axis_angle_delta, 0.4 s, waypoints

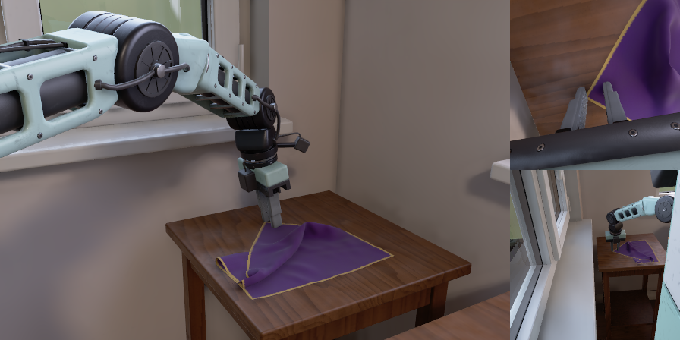R 852 261 15, 20 0 -98, 2 -100 0, 24. Camera 410 -506 398, 44 84 -31, 88 -47 0

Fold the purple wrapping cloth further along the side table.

position: -0.1 0.0 -0.3; rotation: 0.98 -0.04 0.19 0.1; gripper: 0.7
